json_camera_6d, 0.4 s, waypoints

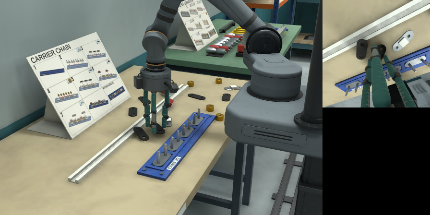R -20 61 1386, -1 92 38, 13 -38 92, 48. Base. Camera 1471, 0 -92 -39
{"arm": {"position": [-0.020, 0.061, 1.386], "rotation": [-0.992, -0.059, 0.111, 0.125, -0.376, 0.918], "gripper": 0.048}, "base": [0.000, 0.000, 0.000]}

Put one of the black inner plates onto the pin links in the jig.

{"arm": {"position": [0.041, 0.008, 1.381], "rotation": [-0.850, -0.212, 0.481, 0.526, -0.323, 0.787], "gripper": 0.040}, "base": [0.000, 0.000, 0.000]}
